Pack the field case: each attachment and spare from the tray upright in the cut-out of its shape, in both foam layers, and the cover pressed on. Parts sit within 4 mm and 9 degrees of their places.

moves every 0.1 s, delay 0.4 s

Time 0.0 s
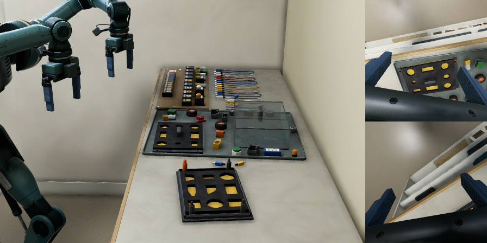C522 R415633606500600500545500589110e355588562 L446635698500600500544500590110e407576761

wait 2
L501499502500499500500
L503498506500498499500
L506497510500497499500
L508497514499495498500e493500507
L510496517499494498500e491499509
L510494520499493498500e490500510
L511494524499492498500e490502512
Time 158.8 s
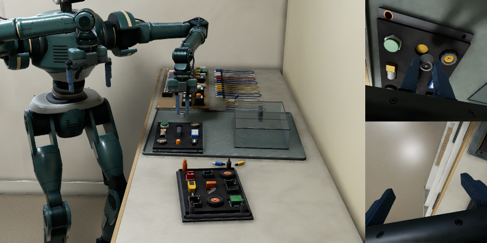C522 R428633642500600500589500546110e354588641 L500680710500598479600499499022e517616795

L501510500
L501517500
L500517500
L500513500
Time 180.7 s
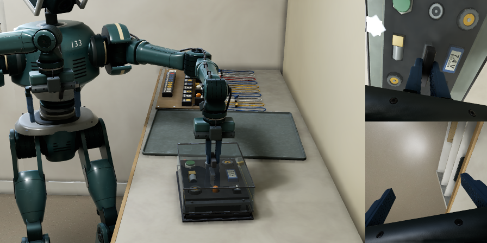C522 R416633577500600500593500535110e341588586 L523670586499600502600500507014e513616660

L500500500
L500501500
L499503500
L499504500
L500505500
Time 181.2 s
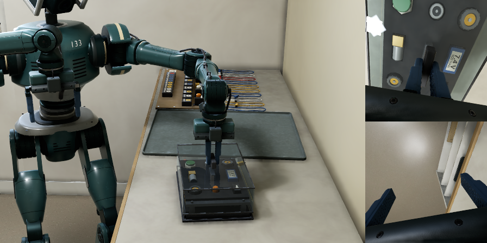C522 R416633577500600500593500535110e341588586 L523670586499600502600500507014e513616660

L500504500
L500504500
L500504500
L500505501
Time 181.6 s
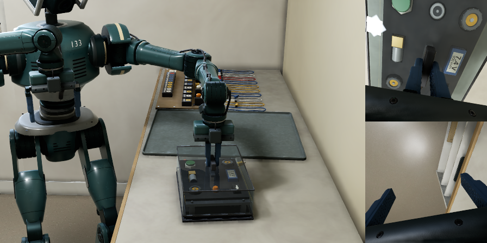C522 R416633577500600500593500535110e341588586 L523672586499600502600501507014e513617660

L500507501
L500509501e500501501
L500512501e500502501
L500514501e500505501
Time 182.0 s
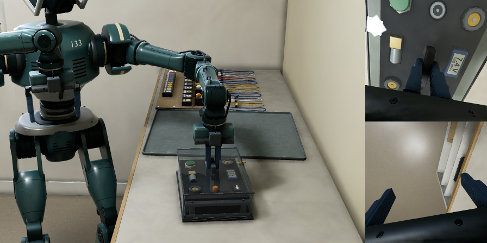C522 R416633577500600500593500536110e341588586 L523674586500600501600500507014e513618660

L500516501e500507502
Le501504501
hold
hold
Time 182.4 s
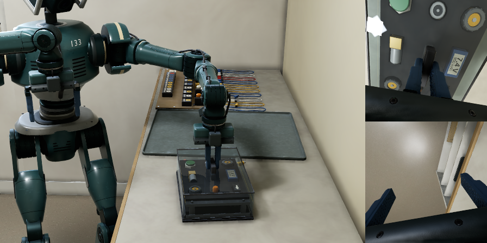C522 R415633578500600500593500536110e341587586 L523674586500600501600500507014e513618660

R502500498 L501501500
hold
hold
hold
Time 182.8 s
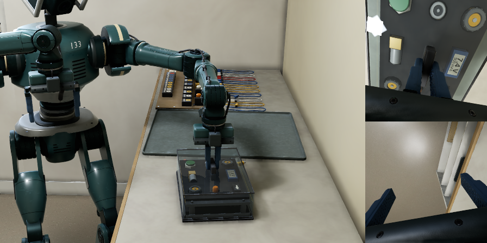C522 R415633578500600500594500535110e342589586 L523674586500600501600500507014e513618660

hold
hold
L500499501
L500498501
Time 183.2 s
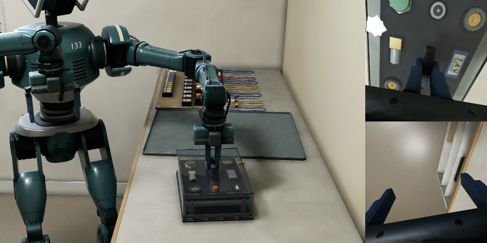C522 R415633577500600500593500535110e342589586 L523674586500600501600500507014e513617660

L500497501
R500500501
hold
hold
L500498501500500500531
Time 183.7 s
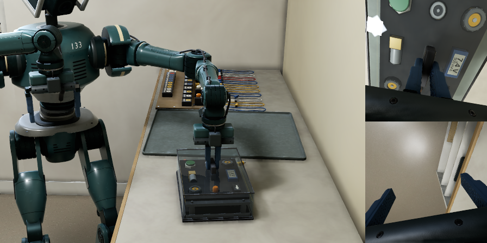C522 R416633577500600500594500535110e342589586 L523674586500600501600500507014e513617661

hold
hold
hold
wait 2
L500497500
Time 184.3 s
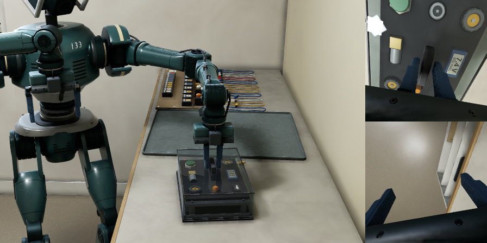C522 R416633577500600500593500536110e342588586 L523673586500600501600500507028e514617661

L500489500
L498481501
L496475504
L492473512
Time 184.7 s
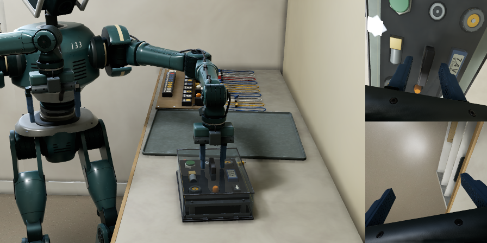C522 R416633577500600500593500536110e342589586 L523673586500600501600500507045e514617661

L486474521
L480479530
L476484537
L474489540e513495536
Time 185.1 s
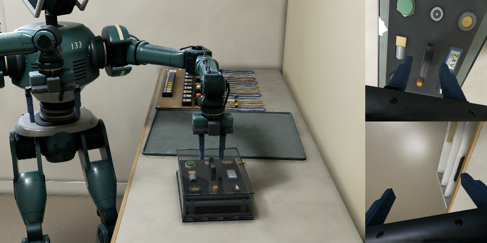C522 R416633577500600500593500535110e342589586 L522665588500600501600500507045e514614662

L473493540
L476496535501500501500
L482499528
L489499518
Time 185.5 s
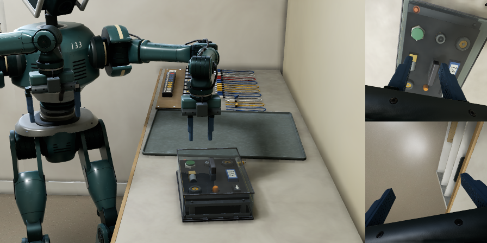C522 R416633577500600500593500536110e342589586 L513657601500600500600499507045e519612673

L494500508
hold
hold
hold
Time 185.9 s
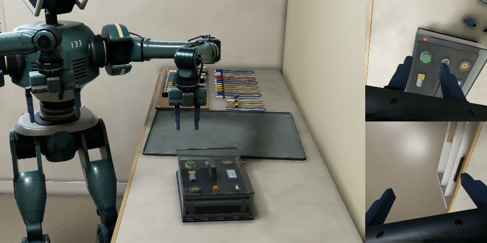C522 R416633577500600500593500536110e341588586 L505655613500600501600500507045e523611685

hold
hold
L501500499
hold
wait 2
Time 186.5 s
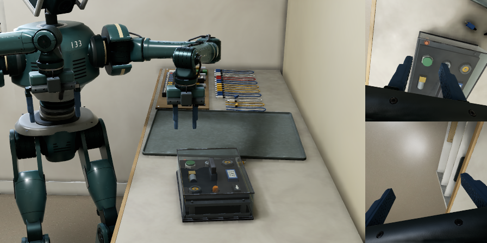C522 R416633577500600500593500535110e341588586 L503655615500600501600500507045e523611687

hold
hold
hold
hold
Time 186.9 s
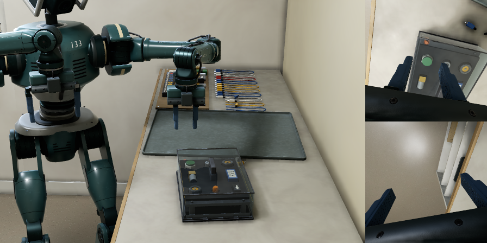C522 R416633577500600500593500535110e341588586 L503655615500600501600500507045e523611687

hold
hold
hold
hold
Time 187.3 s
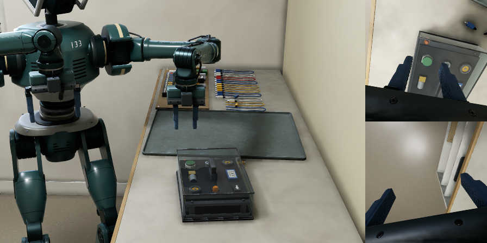C522 R416633577500600500593500535110e341588586 L503655615500600501600500507045e523611687

hold
hold
hold
hold
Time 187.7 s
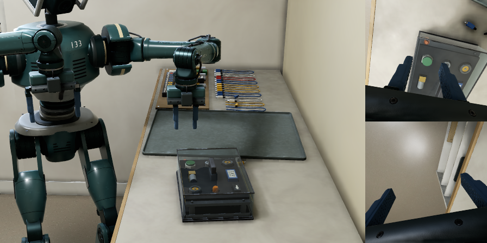C522 R416633577500600500593500535110e341588586 L503655615500600501600500507045e523611687

done
